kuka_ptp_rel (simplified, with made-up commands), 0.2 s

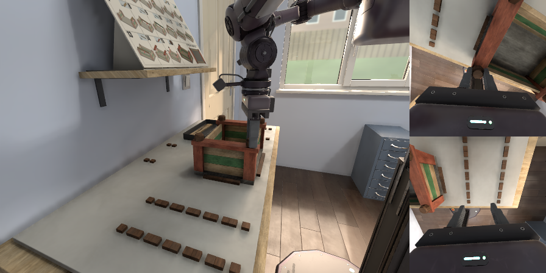R joints 92 43 -106 111 -76 -4 147, 425 -167 197, 0 0 -100, 17 -98 0, 60. L joints 62 61 -85 119 -78 -21 169, 354 233 139, 0 0 -100, 40 -91 0, 26. Torso joints 942. Camera 250 702 323, 43 -83 -34, -89 -45 -3

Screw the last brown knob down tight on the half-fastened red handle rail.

R: PTP_REL {A1 0.18, A2 0.05, A3 0.11, A4 0.06, A5 -0.18, A6 0.20, A7 0.03}
L: PTP_REL {A1 4.35, A2 0.07, A3 -4.78, A4 0.39, A5 1.58, A6 1.25, A7 -15.61}
L: GRIP(0.0)
SET_torso({t1 -1.8})
